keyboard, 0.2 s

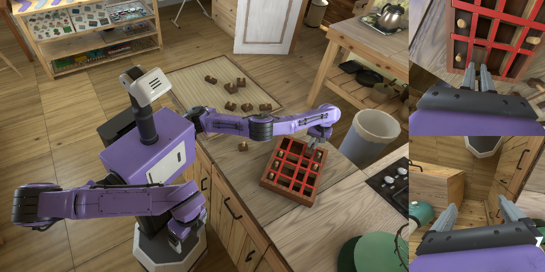R -46 730 269, 0 100 0, 64 0 77, 94. L 520 952 777, 0 100 0, -89 0 46, 14. Base. Camera 1067, 0 75 66, 100 0 0

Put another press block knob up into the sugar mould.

L> a1 f6 x5
